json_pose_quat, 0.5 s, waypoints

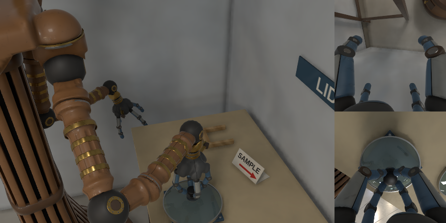R 413 -444 901, 0 0 -100, -32 -95 0, 37, tips 0 -28 179, 27 -1 179, 5 30 179, -30 1 179. L 503 346 702, 33 -10 -94, -85 -45 -25, 195, tips 0 110 179, 110 0 179, 0 -110 179, -110 0 179. Base. Camera -99 -1219 1911, 39 72 -57, 86 -50 -5
{"right": {"position": [0.413, -0.444, 0.901], "rotation": [0.001, 0.987, -0.163, 0.002], "gripper": 0.037, "thumb": [0.000, -0.028, 0.179], "index": [0.027, -0.001, 0.179], "middle": [0.005, 0.030, 0.179], "ring": [-0.030, 0.001, 0.179]}, "left": {"position": [0.503, 0.346, 0.702], "rotation": [0.048, -0.836, 0.521, -0.168], "gripper": 0.195, "thumb": [0.000, 0.110, 0.179], "index": [0.110, 0.000, 0.179], "middle": [0.000, -0.110, 0.179], "ring": [-0.110, 0.000, 0.179]}, "base": [0.000, 0.000, 0.000]}

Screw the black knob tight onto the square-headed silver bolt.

{"right": {"position": [0.411, -0.445, 0.925], "rotation": [0.001, 0.991, -0.133, 0.001], "gripper": 0.069, "thumb": [0.000, -0.046, 0.179], "index": [0.045, -0.001, 0.178], "middle": [0.001, 0.047, 0.179], "ring": [-0.047, 0.001, 0.179]}, "left": {"rotation": [0.047, -0.836, 0.520, -0.168]}}
